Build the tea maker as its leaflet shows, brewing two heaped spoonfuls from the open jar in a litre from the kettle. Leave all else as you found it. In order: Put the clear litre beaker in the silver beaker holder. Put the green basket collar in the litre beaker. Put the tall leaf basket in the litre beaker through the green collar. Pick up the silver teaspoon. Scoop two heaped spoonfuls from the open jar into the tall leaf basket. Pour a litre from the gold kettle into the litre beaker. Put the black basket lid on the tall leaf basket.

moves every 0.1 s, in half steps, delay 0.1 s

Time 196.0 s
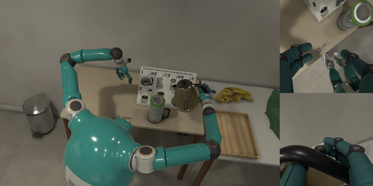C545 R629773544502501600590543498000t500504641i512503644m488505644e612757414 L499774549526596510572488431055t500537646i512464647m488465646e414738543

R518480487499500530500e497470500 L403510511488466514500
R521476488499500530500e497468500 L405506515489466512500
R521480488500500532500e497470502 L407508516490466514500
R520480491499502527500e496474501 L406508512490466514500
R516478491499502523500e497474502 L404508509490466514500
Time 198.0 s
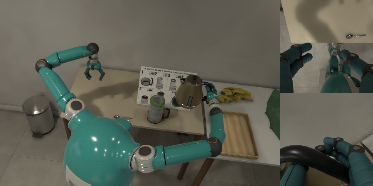C545 R637768540502500600576565499000t500504641i512503644m488506644e611750413 L450780555500600498599500486055t500537646i512464647m488465646e383737526

hold
hold
hold
B499502500
B497505500
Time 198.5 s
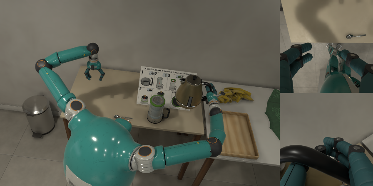C545 R636768540502499600576565499000t500504641i512503644m488506644e610750413 L450780555500600498599500486055t500537646i512464647m488465646e383737526

B494509499
B492513499
B491517499
B489520499
L498500501 B487523498
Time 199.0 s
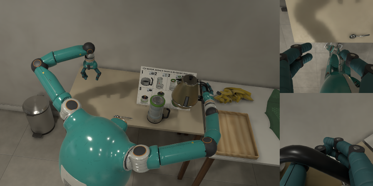C545 R629768540502499600576565499000t500504641i512503644m488506644e604750413 L443780555500600498599500486055t500537646i512464647m488465646e377737526

B485526498
B483528498
B482530498
B481533498
R497496500497500509500 B480535497
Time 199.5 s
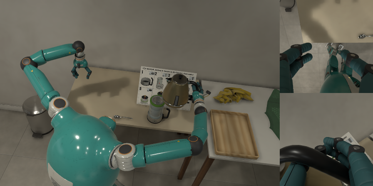C545 R613768541503499600576565498000t500504641i512503644m488506644e588750414 L427780557500600498599500485055t500537646i512464647m488465646e361737529

B479536497
B478537497
B478539498
B477539497
B477539497
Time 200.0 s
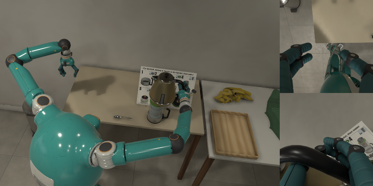C545 R591768542504500600576565497000t500504641i512503644m488506644e565749415 L405780560500600498599500484055t500537646i512464647m488465646e340737532

B477539497
B478538498
B478537498
B479537497
B480535497
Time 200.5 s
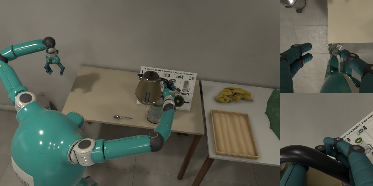C545 R568768543505500600576565496000t500504641i512503644m488506644e541749416 L382780563500600498599500483055t500537646i512464647m488465646e316737536

B481533498
B482530498
B484528498
B485526498
B487523498
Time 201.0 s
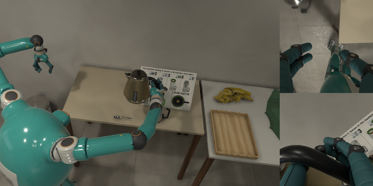C545 R549768544506500600576565496000t500504641i512503644m488506644e520749418 L364780565500600498598500482055t500537646i512464647m488465646e297737539

B489520499
B491516499
B492512499
B494509499
B497506500
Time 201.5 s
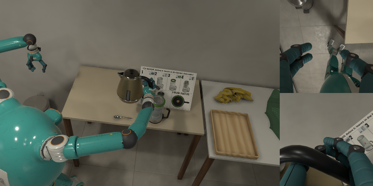C545 R539768544506500600576565495000t500504641i512503644m488506644e509749418 L354780567500600498598500482055t500537646i512464647m488465646e286737541

hold
hold
hold
hold
hold
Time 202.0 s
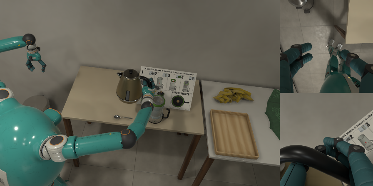C545 R539768544506500600576565495000t500504641i512503644m488506644e507749419 L353780567500600498598500482055t500537646i512464647m488465646e285737541

hold
hold
hold
hold
hold
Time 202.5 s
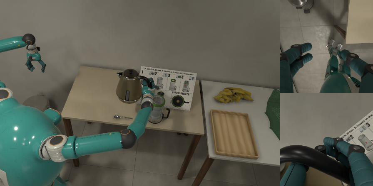C545 R539768544506500600576565495000t500504641i512503644m488506644e507749419 L353780567500600498598500482055t500537646i512464647m488465646e285737541

R489504505
R476518512
R462538522499504508500
R457546525500508507500
R462540522499510508500e502572503
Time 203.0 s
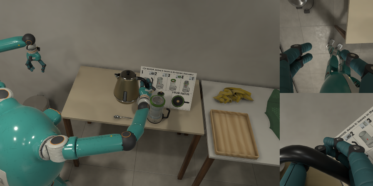C545 R533774548508500600576565494000t500504641i512503644m488506644e508755419 L353780567500600498598500482055t500537646i512464647m488465646e285737541

R470524516499508508500e500538507
R473512514501508509500e498504514
R474522516500510510500e498488521
R474524518500514510500e496476532
R465538530498520511500e491478553
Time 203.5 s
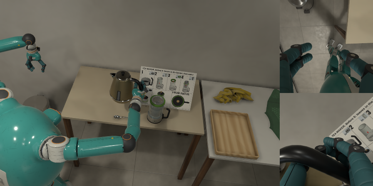C545 R526783553517499598575565487000t500504641i512503644m488506644e508764422 L353780567500600498598500482055t500537646i512464647m488465646e285737541

R457550537497526509500e483488570
R454556539497530507500e477504579
R451558539497530507500e471518584
R450558540497530509500e463532587
R448552541499530508500e454540588
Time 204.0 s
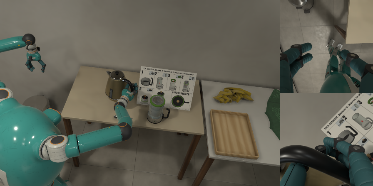C545 R515799563540501592570564468000t500504641i512503644m488506644e503765440 L353780567500600498598500482055t500537646i512464647m488465646e285737541

R444554539501528509500e447548585
R446554535501526509500e444552581
R450546537501524509500e437550573
R456540535501520509500e437548563
R463536531503514508500e442542550
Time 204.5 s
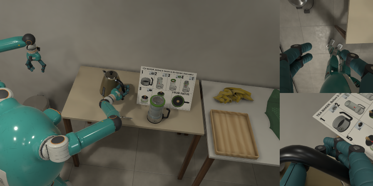C545 R502813573561502579561563451000t500504641i512503644m488506644e488777461 L353780567500600498598500482055t500537646i512464647m488465646e285737541

R472540519503508508500e455538536
R484532509e470530521
R492526503e482524510
R496526498e487522506
R496522498503500508500e492518506
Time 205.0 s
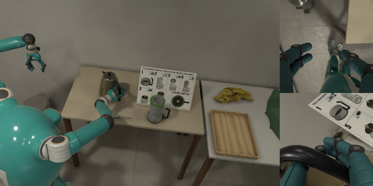C545 R497824577566502576558563448000t500504641i512503644m488506644e477786469 L353780567500600498598500482055t500537646i512464647m488465646e285737541

R500512500e495512506
R500508500505500507500e496508505
R500504500e495506503
R497502500e497506502
R496502498e498504501
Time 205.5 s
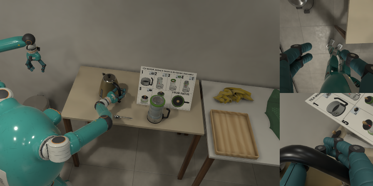C545 R497828577566501575558563448000t500504641i512503644m488506644e474790470 L353780567500600498598500482055t500537646i512464647m488465646e285737541

Re501502502
hold
hold
R499498498502498503500
R500500500501498502500
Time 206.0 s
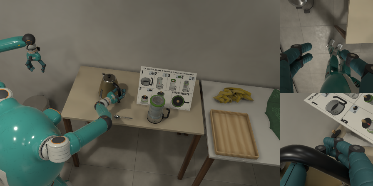C545 R497829577566502575558563448000t500504641i512503644m488506644e474790470 L353780567500600498598500482055t500537646i512464647m488465646e285737541

R500502500500500503500
R499502498500500503500
R499504498498500501500
R500506500
hold
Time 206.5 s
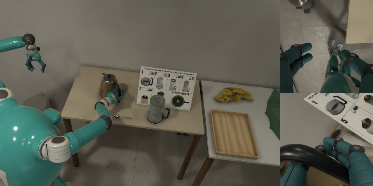C545 R497829577566503575558562447000t500504641i512503644m488505644e474790470 L353780567500600498598500482055t500537646i512464647m488465646e285737541

hold
hold
hold
R498504497498502490500i500484491
R495504493495504486500t500505495i500494496m500495497
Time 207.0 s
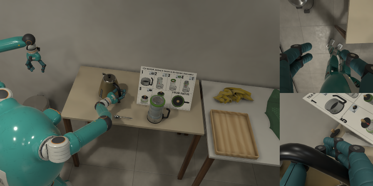C545 R497830577566502575560559446000t500504641i512503644m488505643e473791470 L353780567500600498598500482055t500537646i512464647m488465646e285737541

R497504492496504491500t500480503i500516502m500515502
R499498491495504493500t500463505i500526503m500528503
R499500488495504493500m500526503
R500498490495504493500t500474502i500523501m500521501
R499500491495504493500t500488500
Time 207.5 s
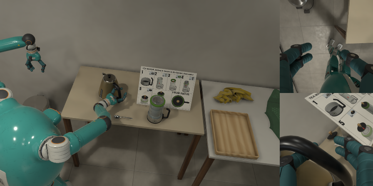C545 R496831574568501573562553442038t500472646i512525647m488528646e473791470 L353780567500600498598500482055t500537646i512464647m488465646e285737541

R495498493495504493500m500505500
R495500493494504492500
R495500493494504492500i500501500
R497500492497504492500
R497500492495504493500
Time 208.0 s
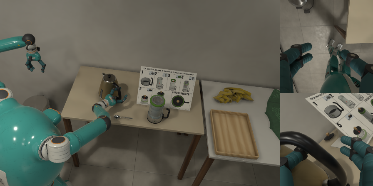C545 R495831572571499570563546437054t500464645i512535646m488535646e472791471 L353780567500600498598500482055t500537646i512464647m488465646e285737541

R499502491495506493500
R496500491495504493500
R488502486495502493500
R479500480497502495500
R468502471
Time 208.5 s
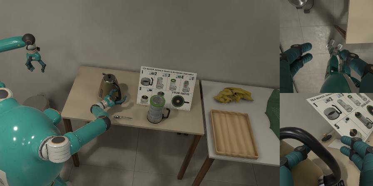C545 R493831569573498568563539433054t500464645i512535646m488535646e472791471 L353780567500600498598500482055t500537646i512464647m488465646e285737541

R463502465499500498500
R463500465498500497500
R463500467
R463502467498500497500
R464502466e506498501
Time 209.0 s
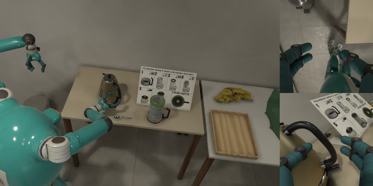C545 R483832560573498568564537433054t500464645i512535646m488535646e475791469 L353780567500600498598500482055t500537646i512464647m488465646e285737541

R463498465499502498500
R468492461499500498500
R498478452499498498500
R535468442500496500500
R560460436500494500500
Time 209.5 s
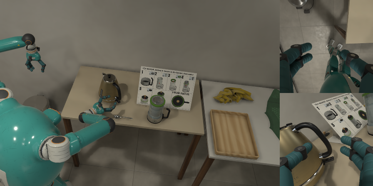C545 R478829549572498569565534433055t500464645i512535646m488535646e479790467 L353780567500600498598500482055t500537646i512464647m488465646e285737541

R574458434500492500500
R576456435500492500500
R573452437502492499500
R574454434502492499500
R574456431500492500500
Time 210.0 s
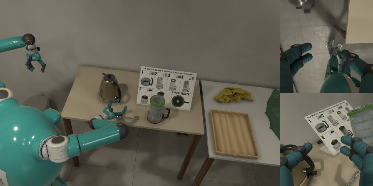C545 R497817531567498574570535438055t500464645i512535646m488535646e499775447 L353780567500600498598500482055t500537646i512464647m488465646e285737541

R573456427500492500500e538434400
R572456425500492500500e528434397
R572456428500492500500
R570460429500492500500
R566462434500494500500
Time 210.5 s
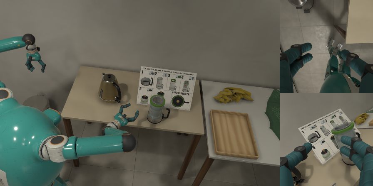C545 R517805512561498579575535443055t500464645i512535646m488535646e508758420 L353780567500600498598500482055t500537646i512464647m488465646e285737541

R558464440500494500500
R544472455
R530482469500496500500
R514492485
hold
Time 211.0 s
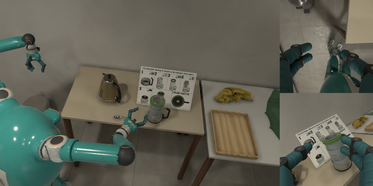C545 R529798499557498582577535447055t500464645i512535646m488535646e507750397 L353780567500600498598500482055t500537646i512464647m488465646e285737541

hold
hold
hold
R503500500
R504502502
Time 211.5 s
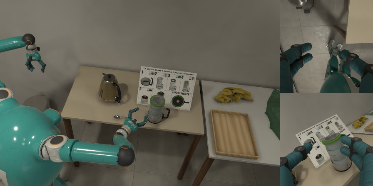C545 R529798499557498582577535447055t500464645i512535646m488535646e506749396 L353780567500600498598500482055t500537646i512464647m488465646e285737541

R504502502
hold
R500500500
hold
B501499499
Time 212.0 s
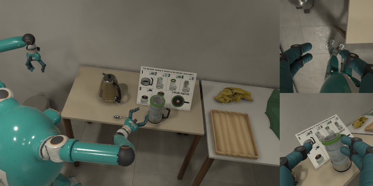C545 R530798499557498582577535447055t500464645i512535646m488535646e507750397 L353780567500600498598500482055t500537646i512464647m488465646e285737541

B508495493
B518489483
B529482473
B539475464
B546470457
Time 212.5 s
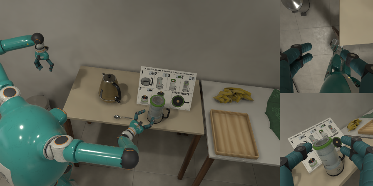C545 R546798492563498577573535441055t500464645i512535646m488535646e516750391 L374780573500600498597499475055t500537646i512464647m488465646e305737552

B551466452
B553465450
B552465450
B548468453
B543471459
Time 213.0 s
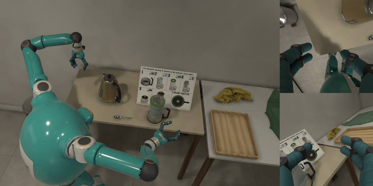C545 R582799472575498566562535430055t500464645i512535646m488535646e533750379 L426780580499600498591500459055t500537646i512464647m488465646e348737570

B536476466
B527483474
B516490484
B507496493
B509498493
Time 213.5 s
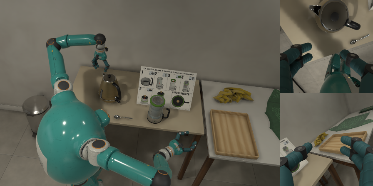C545 R601799457581499558555535424055t500464645i512535646m488535646e544750368 L458780580499600498587500450055t500537646i512464647m488465646e383737579

B519496484
B533492472
B545489463
B554486456
B559485451
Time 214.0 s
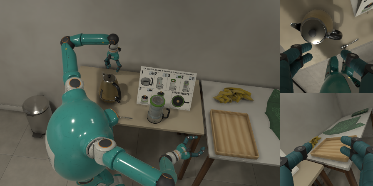C545 R615798447586498550548535419055t500464645i512535646m488535646e550750364 L483780583499600498582500442055t500537646i512464647m488465646e406737586

B561484448
B560484449
B557485452
B550487457
B541489464
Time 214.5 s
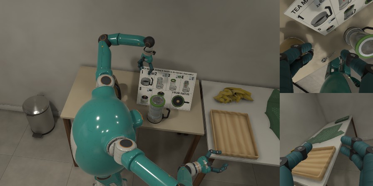C545 R643799423594499533532535412055t500464645i512535646m488535646e563750354 L539780581499600499570500428055t500537646i512464647m488465646e463737599

B530492474
B518495485
hold
hold
hold
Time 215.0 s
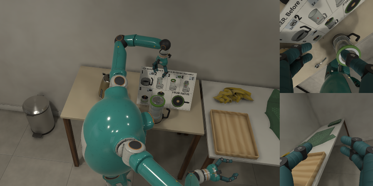C545 R652799413596498527526535410055t500464645i512535646m488535646e568750348 L558780577498600499565500424055t500537646i512464647m488465646e489737600

hold
hold
hold
hold
hold
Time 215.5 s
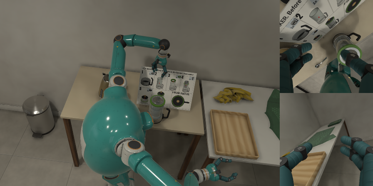C545 R651798413596498527526535410055t500464645i512535646m488535646e568750348 L558780577499600499565500424055t500537646i512464647m488465646e489737600

hold
hold
L500502517
L497502538
L496504561
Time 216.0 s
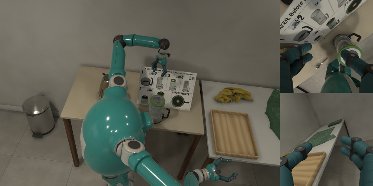C545 R651798413596498527526535410055t500464645i512535646m488535646e568750348 L557780581499600499565500424055t500537646i512464647m488465646e487737600

L498504577
L495504584
L494502582
L494502579
L497504580
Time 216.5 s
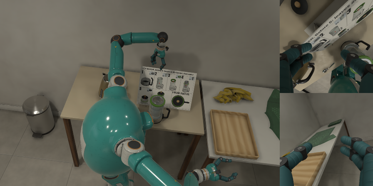C545 R651798413596498527526535410055t500464645i512535646m488535646e568750348 L556781600499600498565499424055t500537646i512464647m488465646e484738600

L501512582502502499500
L502524584502506499500
L503538578502510499500
L504552568502514499500
L506564557503516500500
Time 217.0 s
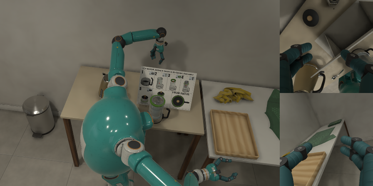C545 R651798413596498527526535410055t500464645i512535646m488535646e568750348 L557787622499600498560499420055t500537646i512464647m488465646e486740601

L505572550502518499500
L503576542503520498500
L498580536503516498500
L497584531502512499500
L499586530502508499500e515518504
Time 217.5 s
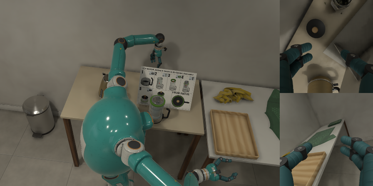C545 R651798413596498527526535410055t500464645i512535646m488535646e568750348 L557808634500600500547500412055t500537646i512464647m488465646e489744603

L497584527e517514503
L494576523502502499500e512520504
L492574520
L492568520
L495554518
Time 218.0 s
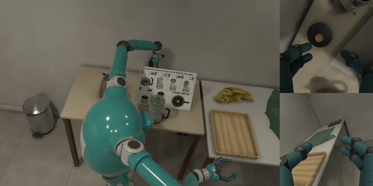C545 R651798413596498527526535410055t500464645i512535646m488535646e568750348 L556829641500600500544500410055t500537646i512464647m488465646e493750604

L498540514
L500522507
hold
hold
hold
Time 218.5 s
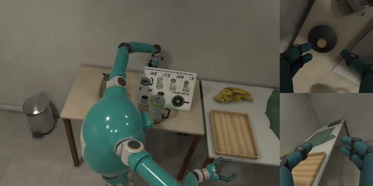C545 R651798413596498527526535410055t500464645i512535646m488535646e568750348 L555836643500600500544500410055t500537646i512464647m488465646e496755604

L500500500
L500504500
L497518507
L495532513498502501500
L493540515
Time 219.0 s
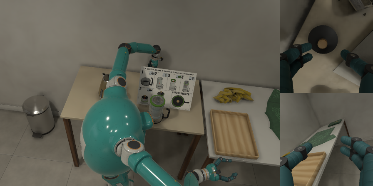C545 R651798413596498527526535410055t500464645i512535646m488535646e568750348 L555839644500600500544500410055t500537646i512464647m488465646e496755604

L495540513
L498536511
L502532506
L501530502
L498528501
